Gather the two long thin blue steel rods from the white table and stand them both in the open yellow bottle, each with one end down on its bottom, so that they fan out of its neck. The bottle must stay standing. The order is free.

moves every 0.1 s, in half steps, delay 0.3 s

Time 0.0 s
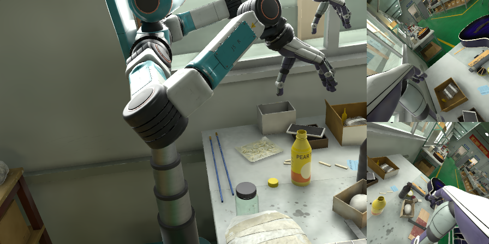C526 R561580446500600500600500502093t515490622i521603619m504605623r487605619l472601598e476565400 L616573545500600500400500498093t515510622i521397619m504395623r487394619l472398598e546553608

hold
R498494501e500496500 L498494501e501506498
R498480501e500486500 L498480501e505510490
R498466501e502474501 L498464501e505502484
R500454500e507470502 L498454499e505490482
R500446500e516476504 L498446501e504484480
R500446500e516478504 L500448500e502480480
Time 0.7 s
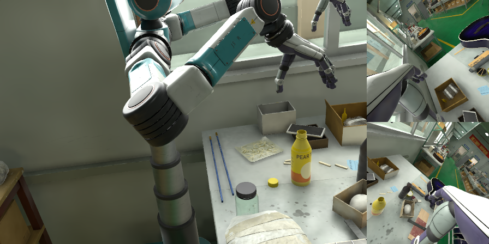C526 R561577446500600500600500502093t515490622i521603619m504605623r487605619l472601598e476564400 L616569545500600500400500498093t515510622i521397619m504395623r487394619l472398598e546554607

R500452500e509470503 L500454500e501478483
R500456500e502462501 L500456500e501478483
R498460501e500458500 L500458500e500482481
R498468501e491454499 L500468500e501490483
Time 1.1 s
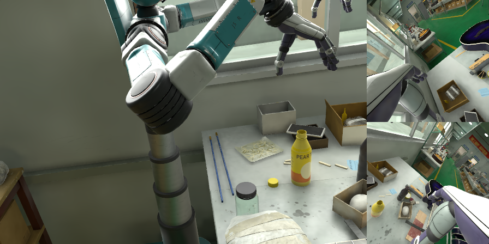C526 R561566446500600500600500502093t515490622i521603619m504605623r487605619l472601598e479558401 L615558545500600500400500498093t515510622i521397619m504395623r487394619l472398598e547551603

R500482500e489460497 L500484500e500502485
Le501506489
hold
hold
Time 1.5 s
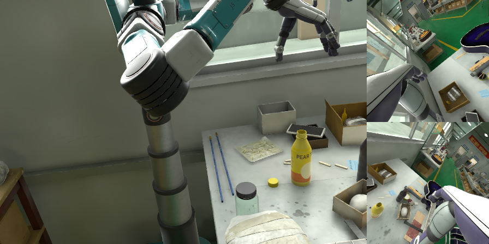C526 R561558446500600500600500502093t515490622i521603619m504605623r487605619l472601598e478549401 L616550545500600500400500498093t515510622i521397619m504395623r487394619l472398598e547547599

hold
hold
Rm500499500
Ri498500500m500485501r500493502l500498501
Ri496500500m500461494r500464501l501481507
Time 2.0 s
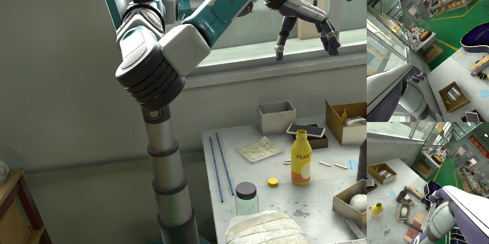C526 R561558446500600500600500502093t515490622i521603619m504605623r487605619l472601598e477546400 L616550545500600500400500498093t515510622i521397619m504395623r487394619l472398598e547548598

Ri495500500m501442477r501442485l504457503
Rm502449466r503439464l509440482
Rm502471471r504462462l509452467
Rr503484472
Rm501497493l503493484
